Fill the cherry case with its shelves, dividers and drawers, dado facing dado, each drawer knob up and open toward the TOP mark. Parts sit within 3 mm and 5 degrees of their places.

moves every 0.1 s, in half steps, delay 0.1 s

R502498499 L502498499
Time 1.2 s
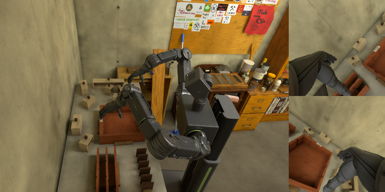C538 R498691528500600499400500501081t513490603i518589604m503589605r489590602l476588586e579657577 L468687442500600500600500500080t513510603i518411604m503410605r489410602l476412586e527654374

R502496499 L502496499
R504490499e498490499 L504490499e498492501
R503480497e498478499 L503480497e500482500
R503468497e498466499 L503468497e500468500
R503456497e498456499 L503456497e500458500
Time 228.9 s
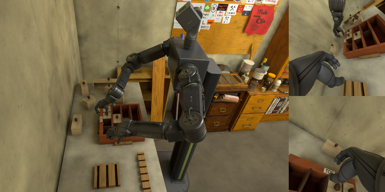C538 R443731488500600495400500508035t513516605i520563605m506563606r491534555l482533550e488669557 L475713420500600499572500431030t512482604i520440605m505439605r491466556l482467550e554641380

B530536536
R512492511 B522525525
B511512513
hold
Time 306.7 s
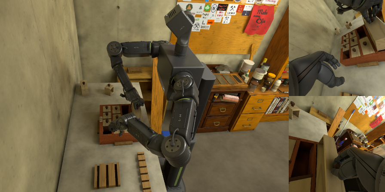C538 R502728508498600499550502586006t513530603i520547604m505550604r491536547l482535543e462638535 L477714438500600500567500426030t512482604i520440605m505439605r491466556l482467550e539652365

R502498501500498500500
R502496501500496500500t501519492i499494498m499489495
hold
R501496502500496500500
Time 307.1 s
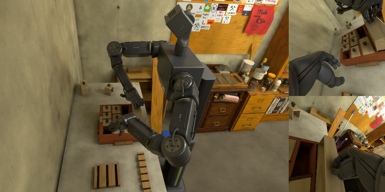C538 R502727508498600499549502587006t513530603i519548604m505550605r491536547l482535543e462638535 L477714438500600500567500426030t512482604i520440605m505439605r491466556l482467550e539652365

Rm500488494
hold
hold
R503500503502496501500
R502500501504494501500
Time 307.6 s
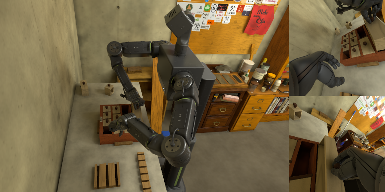C538 R502727508498600499548502588006t513530603i520548604m504550604r491536547l482535543e462638534 L477714438500600500567500426030t512482604i520440605m505439605r491466556l482467550e539652365

R502500501504492501500
R502498501504494501500
hold
hold
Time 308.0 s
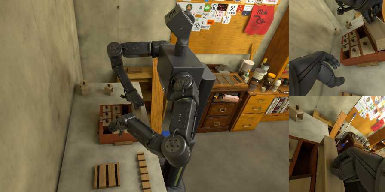C538 R502727508498600501545500589006t513530603i520548604m504550604r491536547l482535543e463638532 L477714438500600500567500426030t512482604i520440605m505439605r491466556l482467550e539652365

hold
R501502502t500518492m501489494
R501504502499498498500
R501504502
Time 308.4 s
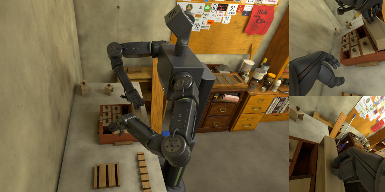C538 R502727508498600502545499590006t513530603i520548604m505550604r491536547l482535543e463638532 L477714438500600500567500426030t512482604i520440605m505439605r491466556l482467550e539652365

Rm499490495e501498496
R502502501
R504504501
R505504503
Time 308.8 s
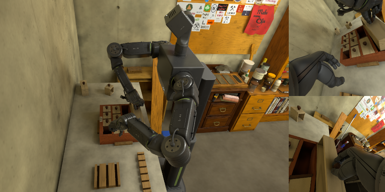C538 R501728508499600502544499590006t513530603i520548604m506551605r491536547l482535543e463638531 L477714438500600500567500426030t512482604i520440605m505439605r491466556l482467550e539652365

R504504507
R500504506
R497506505
R499506502
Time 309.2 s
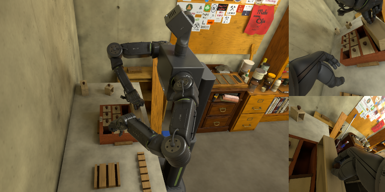C538 R502728508499600501544499590006t513530603i520547604m505550604r491536547l482535543e463638531 L477714438500600500567500426030t512482604i520440605m505439605r491466556l482467550e539652365

R500508500
R501510502
R501512502
R503514503
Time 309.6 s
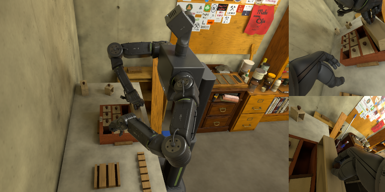C538 R501728508499600502544499590006t513530603i520547604m505550604r491536547l482535543e463639531 L477714438500600500567500426030t512482604i520440605m505439605r491466556l482467550e539652365

hold
Rt502519492i498492497m499490496
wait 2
R503510503
R502504501
R503498503
R503494503
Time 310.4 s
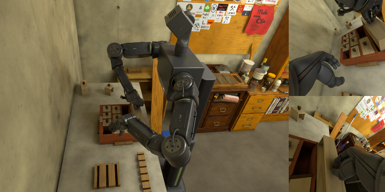C538 R501728508499600502544499590006t512530603i519547604m504550604r491536547l482535543e463639531 L477714438500600500567500426030t512482604i520440605m505439605r491466556l482467550e539652365

R503492503
hold
hold
hold
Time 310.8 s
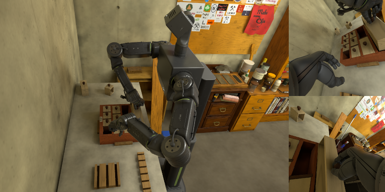C538 R502728508499600502544499590006t513530603i519548604m504550604r491536547l482535543e463638532 L477714438500600500567500426030t512482604i520440605m505439605r491466556l482467550e539652365

hold
R501498502500502500500
R501498502501504502500
hold
hold
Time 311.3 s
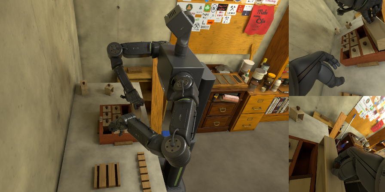C538 R501727508498600502545499589006t513530603i519548604m504550604r491536547l482535543e463638532 L477714438500600500567500426030t512482604i520440605m505439605r491466556l482467550e539652365

R502498501500502500500
hold
hold
R501498502
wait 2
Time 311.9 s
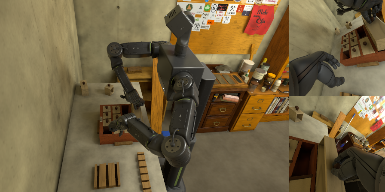C538 R501727508498600502546499589006t513530603i519548604m504550604r491536547l482535543e463638532 L477714438500600500567500426030t512482604i520440605m505439605r491466556l482467550e539652365

R501500502
R500502500499500498500
hold
R502502501
R501502504
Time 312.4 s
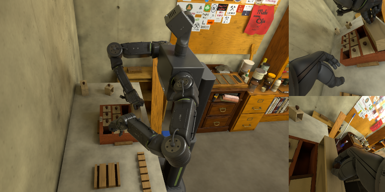C538 R501728507499600502546499589006t513530603i519548604m504550604r491536547l482535543e463638532 L477714438500600500567500426030t512482604i520440605m505439605r491466556l482467550e539652365

R499502504
R501502502
R501502498
R506502498
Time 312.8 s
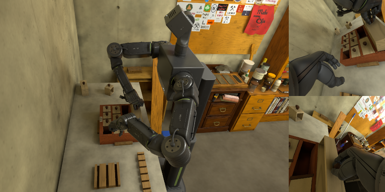C538 R501728507499600502546499589006t513530603i519548604m504550604r491536547l482535543e463639532 L477714438500600500567500426030t512482604i520440605m505439605r491466556l482467550e539652365

R506500500
R508500506
R504502507t501518492
R502504506
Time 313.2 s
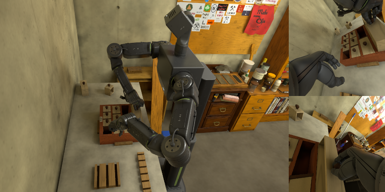C538 R502729507499600502546499589006t513530603i519548604m504550605r491536547l482535543e463639532 L477714438500600500567500426030t512482604i520440605m505439605r491466556l482467550e539652365

R499506502
hold
hold
hold
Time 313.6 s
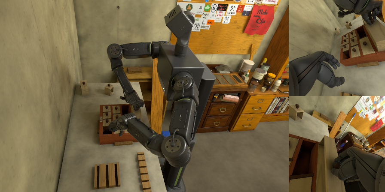C538 R501730507499600502546499589006t513530603i519548604m504550605r491536547l482535543e463640532 L477714438500600500567500426030t512482604i520440605m505439605r491466556l482467550e539652365

hold
R503508503
R503520503
R503536503e505524488
R502546501500498500500e506530486
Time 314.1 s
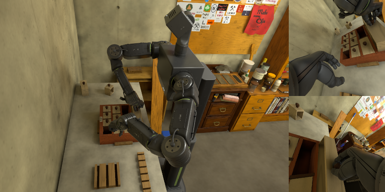C538 R501732508499600502546499589006t513530603i519548604m504550605r491536547l482535543e463641532 L477714438500600500567500426030t512482604i520440605m505439605r491466556l482467550e539652365

R501554502e508536485
R501556502e509542489
R501552504500500500500e508536491
R503546503t500514495i499494498m500492497
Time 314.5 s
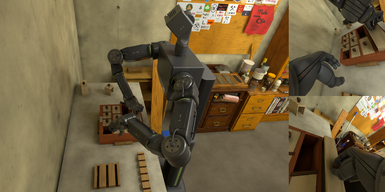C538 R501741507499600502545498589006t513530603i519548604m504550605r491536547l482535543e464647529 L477714438500600500567500426030t512482604i520440605m505439605r491466556l482467550e539652365

R503534503t500505499i500498499m500497499
R502524501t500499500i500501500m500501500
Rt500499500m500502500
Rt500498500i500502500m500502500
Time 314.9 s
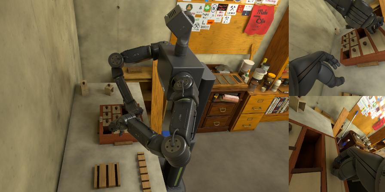C538 R501747507499600503545498589008t513529603i520549605m504551605r491536547l482535543e465652528 L477714438500600500567500426030t512482604i520440605m505439605r491466556l482467550e539652365

Rt500497500i500502500m500503500
Rt500493500i500507500m500507500r500499501l500500501
Rt500486501i500513500m501513500r500499504l501498502
Rt500485501i500515500m501513500r500499503l500499504
Rt500486501i500510500m502510500r500499506l500499503
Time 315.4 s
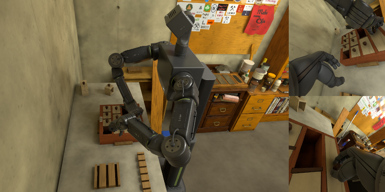C538 R501747507499600502545498589020t513524603i519556605m504558604r491535549l482534544e465653528 L477714438500600500567500426030t512482604i520440605m505439605r491466556l482467550e539652365

Rt499488501i500502501m501501501
R501486502i500498501m500497501l500500501
R501456502500502500500r500500502l501500501
R497430509498514501500t500509499i500498499m500498499r500500501l501500503
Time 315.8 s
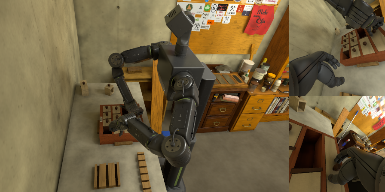C538 R501747508499600502545498589041t512511604i520564605m505565605r491534554l481533547e465652528 L477714438500600500567500426030t512482604i520440605m505439605r491466556l482467550e539652365

R488418522495534504500t502522497i500494499m500495498r500500498l501500501
R480432537491554505500t500505500i501500500m500499500r500500501l500500502e483436601
R475458547488568508500t500503500i500498500m500497500r501500500l500500501e491450622
R474480552488576510500t499493501i500503500m500502501r500500501e506486644
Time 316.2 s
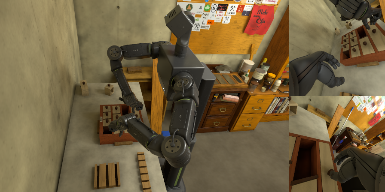C538 R500735510498600500558501581024t513523603i520560605m505561604r491534554l482533549e462643537 L477714438500600500567500426030t512482604i520440605m505439605r491466556l482467550e539652365

R472492552489578512500e523514660
R471496550491580513500e536522654
R471498550494578514500e549524648
R471498549494578514500e560524637
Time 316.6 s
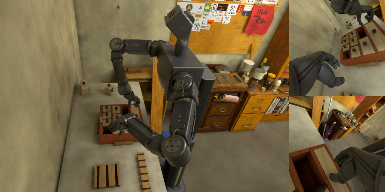C538 R494733518490599496587510548033t512517604i520563605m505562605r491534555l482533550e465642562 L477714438500600500567500426030t512482604i520440605m505439605r491466556l482467550e539652365

R471498550496578516500e568522628
R471498550499580517500
R471498549501580516500
R472498546501578516500
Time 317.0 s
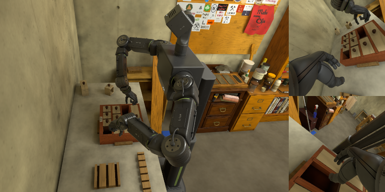C538 R489732526481598500598519504034t512517604i520563605m505563605r491534555l482533550e475645584 L477714438500600500567500426030t512482604i520440605m505439605r491466556l482467550e539652365

R470498547503578516500
R470500547504578513500
R470498545505580511500
R470498545505580509500
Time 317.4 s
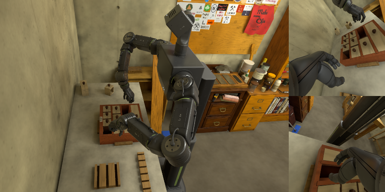C538 R484732534475596512588528461034t512517604i520563605m505563605r491534555l482533550e485644597 L477714438500600500567500426030t512482604i520440605m505439605r491466556l482467550e539652365

R468498547506580507500
R468500547504580505500e544490535
R466500548503580503500e543490533
R467500550502580501500e542492529
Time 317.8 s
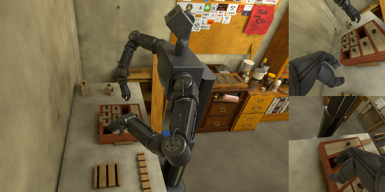C538 R478732543480595526559533426034t512517604i520563605m505563605r491534555l482533550e494643604 L477714438500600500567500426030t512482604i520440605m505439605r491466556l482467550e539652365

R465498550501580502500e542490527
R471498542501566502500
R482498524501540502500
hold
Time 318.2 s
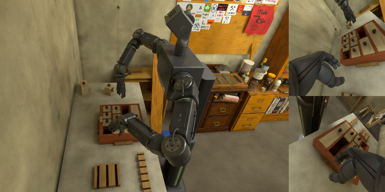C538 R473732551494594533520534408034t512517604i520563605m505563605r491534555l482533550e501641609 L477714439500600500567500426030t512482604i520440605m505439605r491466556l482467550e539652365

R499500502500504500500
R502500499
hold
hold
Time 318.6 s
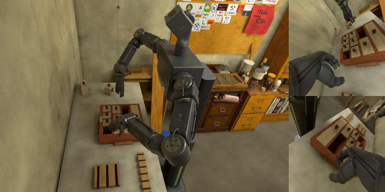C538 R472732552496594533513534407034t512517604i520563605m505563605r491534555l482533550e502641609 L477714438500600500567500426030t512482604i520440605m505439605r491466556l482467550e539652365

hold
hold
R504498499
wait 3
R490500516500526500500
R478500532500552500500
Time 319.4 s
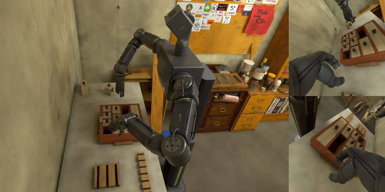C538 R472732552496594533514534407034t512517604i520563605m505563605r491534555l482533550e502641609 L477714438500600500567500426030t512482604i520440605m505439605r491466556l482467550e539652365

R468500545500572500500
R467500550501578502500
R467500550501580502500
R467498550501582502500
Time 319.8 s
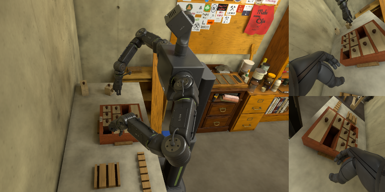C538 R467732559510594532476534409034t512517604i520563605m505563605r491534555l482533550e507641612 L477714439500600500567500426030t512482604i520440605m505439605r491466556l482467550e539652365

R465498550498582501500
R466498552499580502500
R466498552497580505500
R468498553495580506500
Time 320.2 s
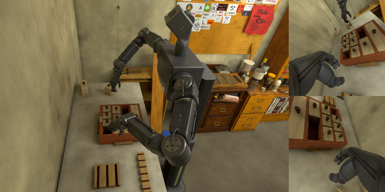C538 R462732566522594525441533426034t512517604i520563605m505563605r491534555l482533550e510640613 L477714439500600500567500426030t512482604i520440605m505439605r491466556l482467550e539652365

R468498553495580510500
R470500553495580512500
R471502550496578514500
R471500550494578516500
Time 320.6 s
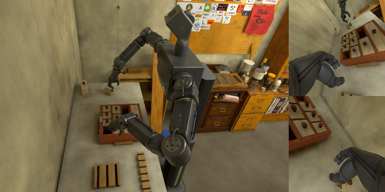C538 R456732575526596511413529460034t512517604i520563605m505563605r491534555l482533550e514640615 L477714439500600500567500426030t512482604i520440605m505439605r491466556l482467550e539652365

R471500550497578518500
R471500550499578519500
R471500549504580520500
R471500549506580519500
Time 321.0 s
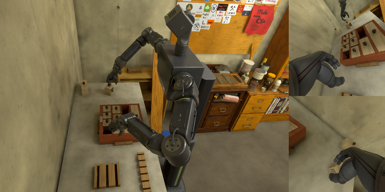C538 R451733583520598498402520503034t512517604i520563605m505563605r491534555l482533550e516640615 L477714439500600500567500426030t512482604i520440605m505439605r491466556l482467550e539652365

R473500548508580519500
R472500546508578519500e470506490
R474500545509576516500
R475502541511570516500
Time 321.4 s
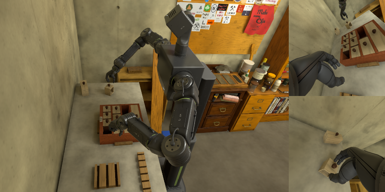C538 R446733592508600495412509547034t512517604i520563605m505563605r491534555l482533550e514641615 L477714439500600500567500426030t512482604i520440605m505439605r491466556l482467550e539652365

R481512533509556510500
R487524521508538506500
R495522510505520503500
hold
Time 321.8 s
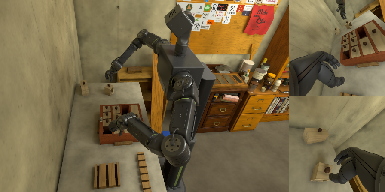C538 R441736598500600499434501576034t512517604i520563605m505563605r491534555l482533550e506644611 L477714439500600500567500426030t512482604i520440605m505439605r491466556l482467550e539652365

hold
hold
hold
hold
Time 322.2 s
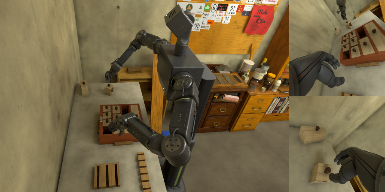C538 R441737599499600500436500577034t512517604i520563605m505563605r491534555l482533550e506644611 L477714439500600500567500426030t512482604i520440605m505439605r491466556l482467550e539652365

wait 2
R500518500500502500500
R498536501
R498548501
R500548500t500502500i500498500m500497500
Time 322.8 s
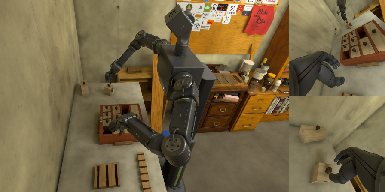C538 R441739599499600500436500577034t512517604i520563605m505563605r491534555l482533550e504645610 L477714439500600500567500426030t512482604i520440605m505439605r491466556l482467550e539652365

R502544499t500508500i500493500m500492500
R502538499t500511500i500489500m500488500
R502526501t500511500i500489500m500490500
Rt500503500i500496500m500495500
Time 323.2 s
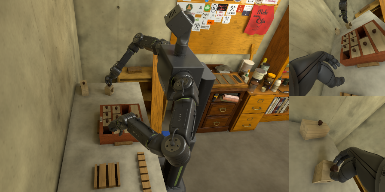C538 R440747599500600500437500577021t512523604i520557605m505555605r491534555l482533550e501649607 L477714439500600500567500426030t512482604i520440605m505439605r491466556l482467550e539652365

Rt500497500i500496500m500500499
Rt501504499i500499500m500497499
Rt501511497i499496499m500494498r500500498l500500498
Rt501514496i499496498m500493497l501500498
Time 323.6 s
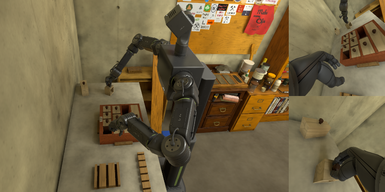C538 R440749599500600500437500577013t513526604i520550605m505551605r491534555l482533550e500650607 L477714439500600500567500426030t512482604i520440605m505439605r491466556l482467550e539652365

Ri499496498m500493497r500500497
Rt501512496i499495498m499492497l501500498
Rm499492497r500500498
Rt500512496r500500498l500500498
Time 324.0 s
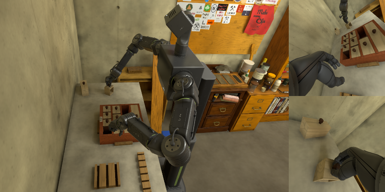C538 R440749599500600500437500577009t513528604i519549604m505550605r492534552l482533547e500650607 L477714439500600500567500426030t512482604i520440605m505439605r491466556l482467550e539652365

Rt500513496m500492497r500500498l500500498
R502494499i500495499r500500498
R502482499r500500498l500501498
R502466499m500491496r500501498e507480508
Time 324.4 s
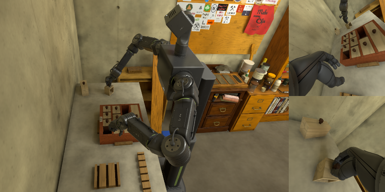C538 R440749599500600500437500577009t514529604i519549604m505550605r492533550l482533545e500650607 L477714439500600500567500426030t512482604i520440605m505439605r491466556l482467550e539652365

R502442499
R501422498
R504408499
R504400499t499513495r500501499l500501499
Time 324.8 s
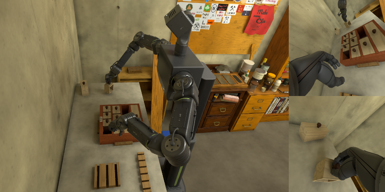C538 R440741599499600500437500577008t514528604i520548605m506550605r492534548l482534544e503646609 L477714439500600500567500426030t512482604i520440605m505439605r491466556l482467550e539652365

R504406501
R502414499
R502432499
R501448498
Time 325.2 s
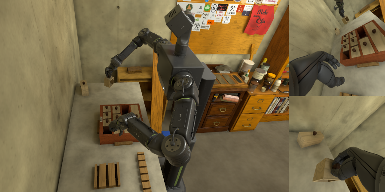C538 R441725599499600500437500577008t513529604i520548605m506550605r492535547l482535543e511640613 L477714439500600500567500426030t512482604i520440605m505439605r491466556l482467550e539652365

R502466499
hold
hold
R502498499
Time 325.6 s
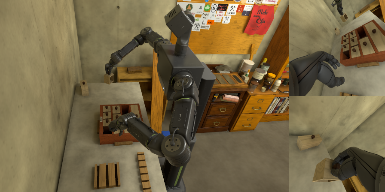C538 R441719599500600500437500577008t513529604i520548605m506550605r492535547l482535543e514639615 L477714439500600500567500426030t512482604i520440605m505439605r491466556l482467550e539652365

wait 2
R502498499
R501498498500498500500
R503498491500488500500
R504498480501476502500
R509498466501458502500
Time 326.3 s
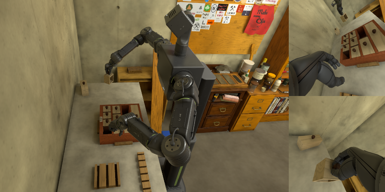C538 R440719598500600500435500576008t513529604i520548605m506550605r492535547l482535543e514639615 L477714439500600500567500426030t512482604i520440605m505439605r491466556l482467550e539652366

R511498453500442500500
R510498445500428500500
R511498438500420500500
R511496434500416500500
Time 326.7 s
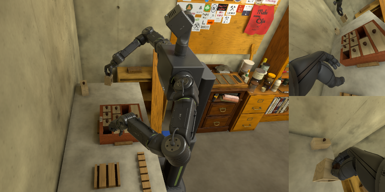C538 R441719592500600500416500554008t513529604i520548605m506550605r492535547l482535543e517638616 L477714439500600500567500426030t512482604i520440605m505439605r491466556l482467550e539652365

R511496432500414500500
R511498432500414500500
R511498432498414501500
R511498432498414501500
